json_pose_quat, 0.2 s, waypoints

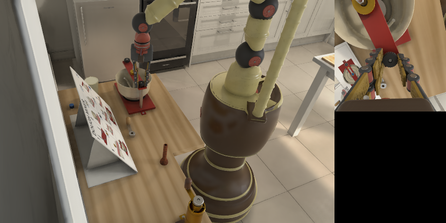R 509 126 168, 0 1 -100, -99 -15 0, 27. Base. Camera 344 1164 912, 3 -75 -66, -99 -10 7
{"arm": {"position": [0.509, 0.126, 0.168], "rotation": [0.002, -0.759, 0.651, 0.003], "gripper": 0.027}, "base": [0.000, 0.000, 0.000]}

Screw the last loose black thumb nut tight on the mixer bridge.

{"arm": {"position": [0.510, 0.126, 0.167], "rotation": [-0.002, -0.561, 0.828, 0.004], "gripper": 0.000}}
